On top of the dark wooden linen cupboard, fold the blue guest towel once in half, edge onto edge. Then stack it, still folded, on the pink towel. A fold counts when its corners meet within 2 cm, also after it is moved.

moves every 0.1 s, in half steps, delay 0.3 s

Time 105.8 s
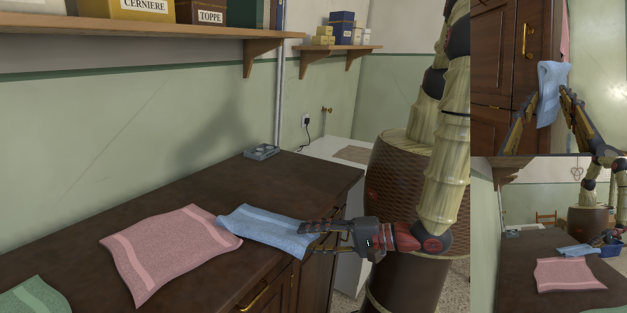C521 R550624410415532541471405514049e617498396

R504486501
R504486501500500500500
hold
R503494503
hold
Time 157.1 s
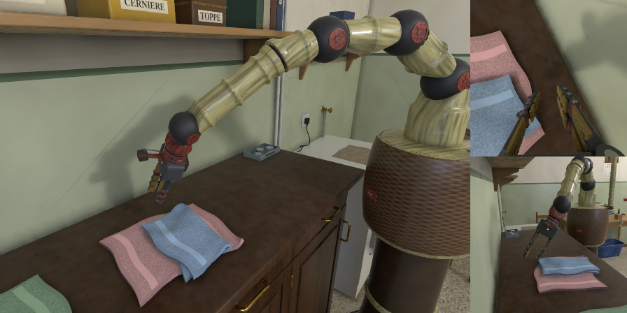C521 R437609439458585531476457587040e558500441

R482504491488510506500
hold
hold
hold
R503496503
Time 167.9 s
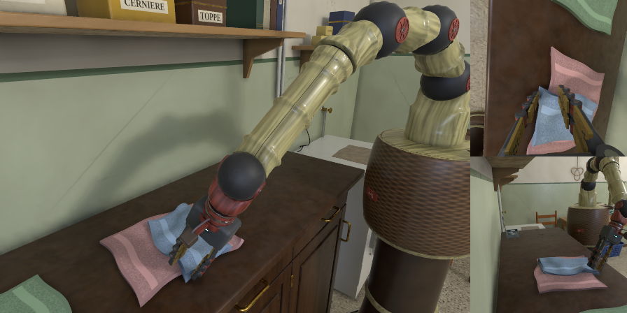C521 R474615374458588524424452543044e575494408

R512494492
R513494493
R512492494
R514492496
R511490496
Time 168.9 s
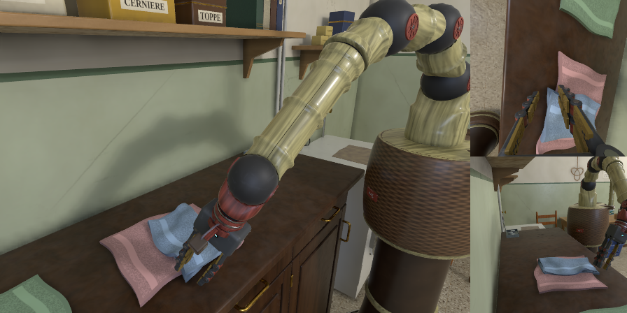C521 R479614369458588524424452543044e577493406

R506488502500500500505
R509476502
R515454504500500500513
R522434508
R534414515500500500527
R547406525
R558406536503502500530
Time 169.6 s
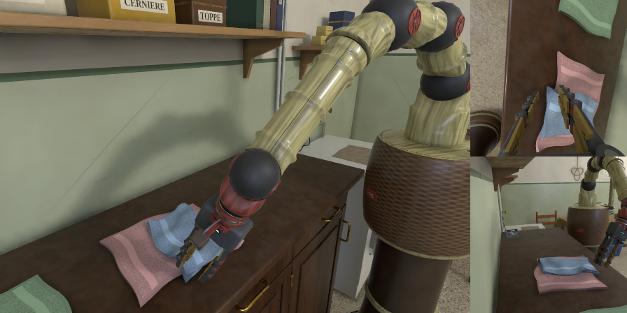C521 R480609369458588524424452543046e580486407

R565412547
R570424556504504498525
R571430565506504499500
R574440570506504499519
R577446573506502499500
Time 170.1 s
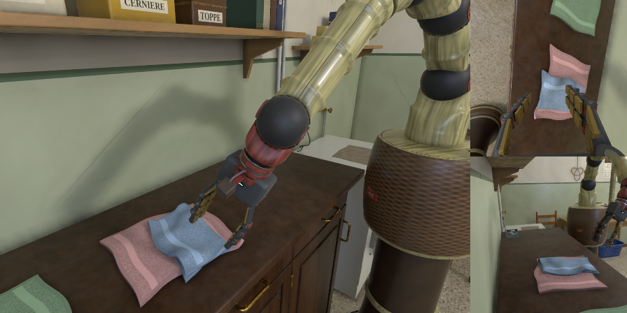C521 R495586378458587525424451543091e592463415

R578454578506504499519
R578460581506504499500
R574466577507504498514
R566472571
R552478557504502498509
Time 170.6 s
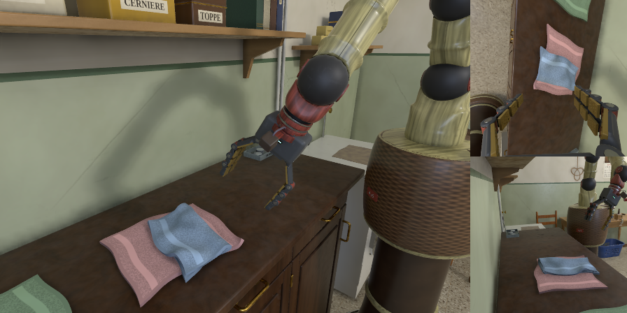C521 R513573396457586529426449543120e607446427

R537484543
R524490527504502498500
hold
hold
hold
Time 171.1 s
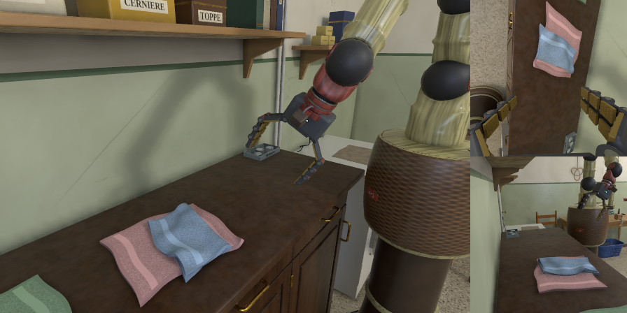C521 R525569409458585531426448542132e616438434

hold
hold
hold
Re508522506
R502498504
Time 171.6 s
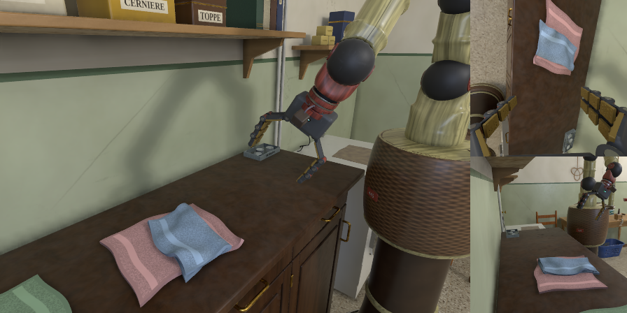C521 R525569409459585533426448542132e616438434

Re505520507
hold
hold
Re501510498
hold
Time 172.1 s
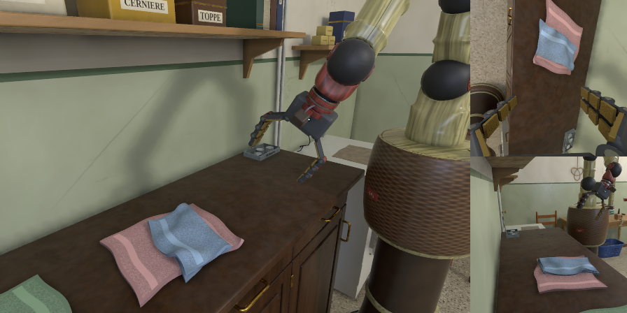C521 R525569409459585533426448542132e617440435

hold
R503496503
hold
hold
hold
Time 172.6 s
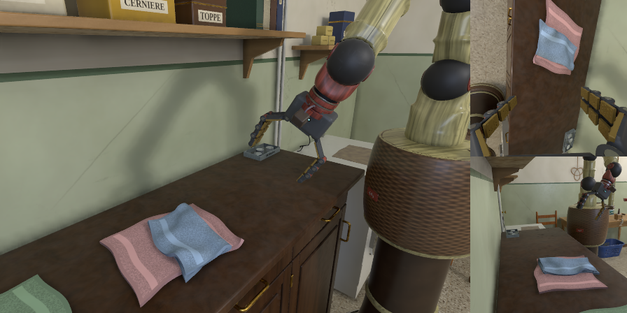C521 R525569409459585533426448542132e617440435

hold
hold
hold
hold
hold
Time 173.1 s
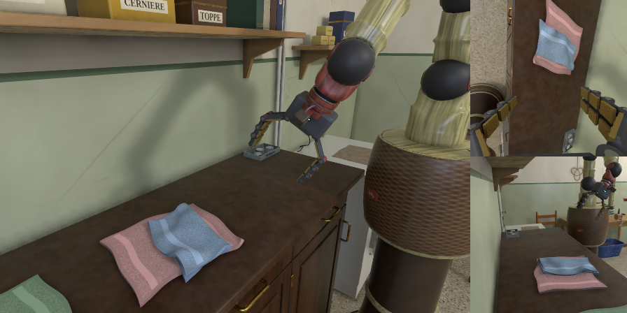C521 R525569409459585533426448542132e617440435

hold
hold
hold
hold
hold
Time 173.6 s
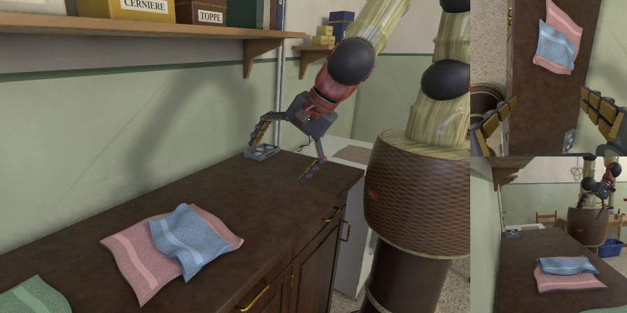C521 R525569409459585533426448542132e617440435

done
